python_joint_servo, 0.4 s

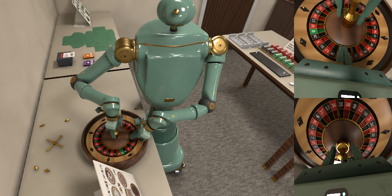R joints 2 57 -15 134 99 -126 -164, 293 -319 930, 0 0 -100, -95 31 0, 47. L joints 42 -5 -74 83 71 -70 -7, 306 -229 893, -10 -66 -75, -99 15 -1, 0. Torso joints 395. Base. Camera 913 -245 1754, -72 11 -68, 12 99 3
right.servo_j([0.042, 0.999, -0.261, 2.335, 1.732, -2.202, -2.854])
right.gripper.move(0.047)
left.servo_j([0.731, -0.095, -1.299, 1.441, 1.233, -1.214, -0.122])
left.gripper.move(0.000)
torso.move(0.395)
base.move(0.000, 0.000, 0.000)

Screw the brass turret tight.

right.servo_j([0.043, 1.001, -0.261, 2.336, 1.733, -2.201, -2.856])
right.gripper.move(0.044)
